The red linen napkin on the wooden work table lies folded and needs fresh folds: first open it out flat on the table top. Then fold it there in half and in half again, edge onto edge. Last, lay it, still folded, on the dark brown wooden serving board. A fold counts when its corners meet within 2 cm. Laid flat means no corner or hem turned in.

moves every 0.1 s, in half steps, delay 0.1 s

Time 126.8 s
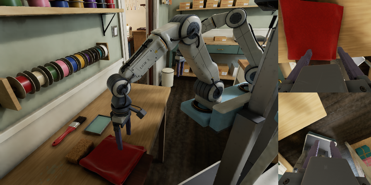C529 R570606500500600499577500563030e628513467 L485616355499600500533500594072e542514385

L518496487
hold
hold
hold
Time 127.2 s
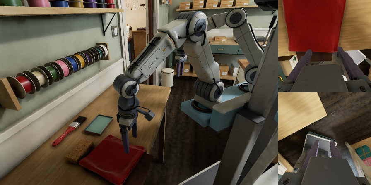C529 R570606500500600499577500563030e628513467 L489615352499600500533500594072e543514384

hold
L476516493500502500491
L449532487500504500479
L425548483
L416554483500504500495
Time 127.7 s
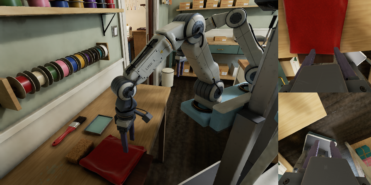C529 R570606500500600499577500563030e628513467 L485618351500600500534500594051e540516383

L426552484500504500500
L445546488500504500500
L467538493
L486534497
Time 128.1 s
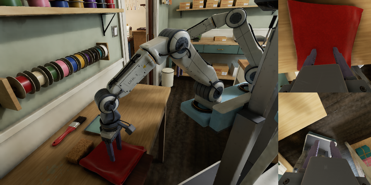C529 R570606500500600499577500563030e628513467 L472627349500600501536499593046e528527378

L500522492499498501500
L508510486499494501500
L515502476500492500500
L521502470500488500500
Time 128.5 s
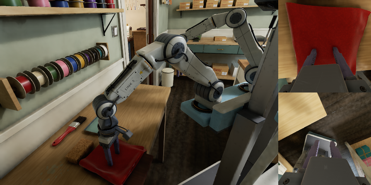C529 R570606500500600499577500563030e628513467 L471631347500600500536500593046e526529377

L522502466500486500500
L522502466500486500500
L518502473500490500500
L514502480500492500500
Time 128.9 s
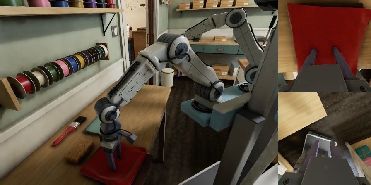C529 R570606500500600499577500563030e628513467 L474631341500600500528500596046e528529374

L508494491
L504484496
L500462506
L496446518500502500505
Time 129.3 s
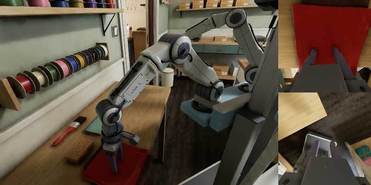C529 R570606500500600499577500563030e628513467 L475629340500600500525500597046e529528374

L488450550500506500500
L481468580501510499506
L478484601501514499500
L476490608500514500504
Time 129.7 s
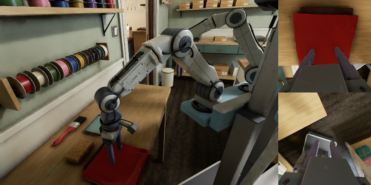C529 R570606500500600499577500563030e628513467 L474622347500600500528500596056e531524379

L476492605500514500500
L479494597500512500500
L486498570
L491498541
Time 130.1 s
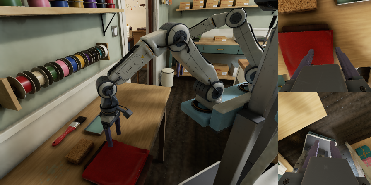C529 R570606500500600499577500563030e628513467 L470621366500600500536500593060e530521388

hold
L500500506
hold
hold
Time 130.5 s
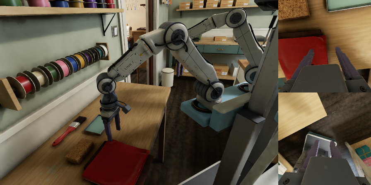C529 R570606500500600499577500563030e628513467 L469621371500600500537500593060e530521390

hold
L483514478500502500465
L465530455500502500460
L461542448500500500460
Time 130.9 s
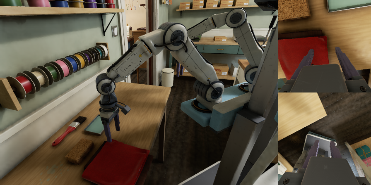C529 R570606500500600499577500563030e628513467 L467622369500600500538500593046e529522390

L467542460500500500470
L478534482
L489526503
L496516521
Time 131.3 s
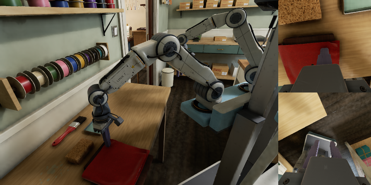C529 R570606500500600499577500563030e628513467 L462629363500600500538499592000e522530385

L499508535
L499502541
L499500544
L504502542
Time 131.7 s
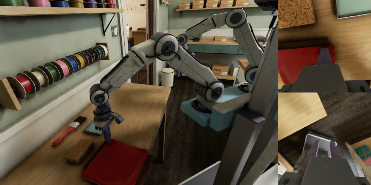C529 R570606500500600499577500563030e628513467 L461630370500600500538500592000e522529388

L503502540
L505504527
L502508513
L501514504
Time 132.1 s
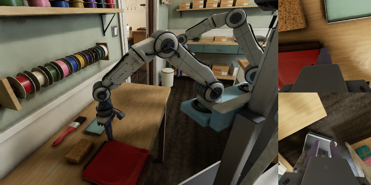C529 R570606500500600499577500563030e628513467 L462631375500600500538500592000e522528391

L500514503
L500496503
L501472501500500500517
L511448494
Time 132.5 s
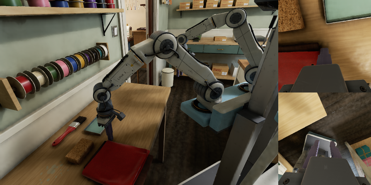C529 R570606500500600499577500563030e628513467 L462632375500600500538500592000e521529391

L524438484500500500537
L549442467
L569454452500500500518
L585466441
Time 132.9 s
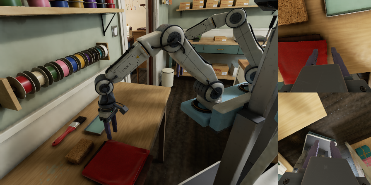C529 R570606500500600499577500563030e628513467 L467622372500600500538500592051e527523391

L591474438500500500517
L590480439
L583484443
L560488458
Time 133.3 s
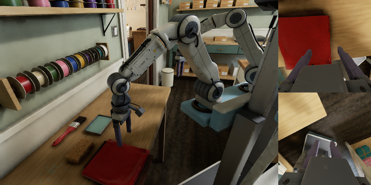C529 R570606500500600499577500563030e628513467 L483617361499600500538500592072e539516388

L538492475
L517496488
hold
hold
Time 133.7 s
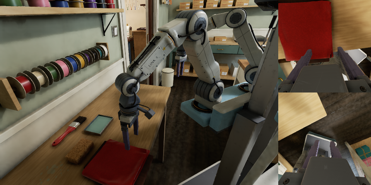C529 R570606500500600499577500563030e628513467 L489616356500600500538500592072e544513386

hold
L506524491500500500460
L511550483500500500460
L517566480500500500460
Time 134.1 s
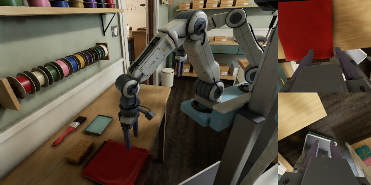C529 R570606500500600499577500563030e628513467 L490620355500600500538500592033e543514385

L520562483500500500467
L521548493
L521534498
L527520507
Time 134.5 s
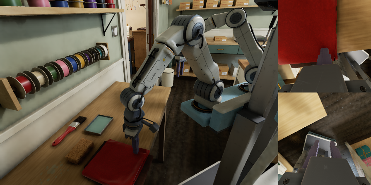C529 R570606500500600499577500563030e628513467 L493628353500600500538500592000e540516382

L534508511
L538502515
L541500515
L540500516
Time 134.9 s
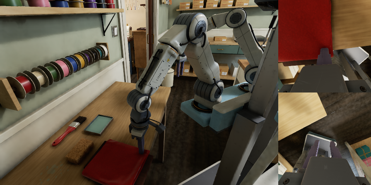C529 R570606500500600499577500563030e628513467 L500630355500600500538500592000e544514383

L537502516
L527506512
L513510507
L504514501
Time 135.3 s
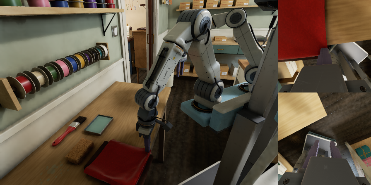C529 R570606500500600499577500563030e628513467 L505631357500600500538500592000e546513384

L500512500
L501494501
L500470503500500500520
L499444504
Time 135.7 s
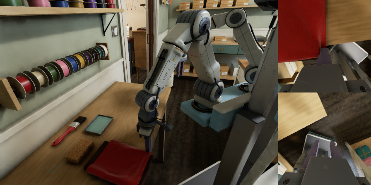C529 R570606500500600499577500563030e628513467 L505632357500600500538500592000e546513383

L494426506500500500540
L489412511500500500532
L482402516500500500537
L475400517
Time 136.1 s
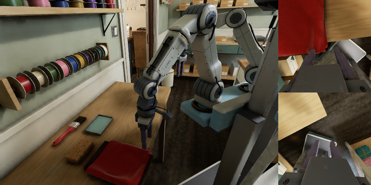C529 R570606500500600499577500563030e628513467 L504618359500600500538500592067e552509388

L473408519
L478434515
L487460510
hold
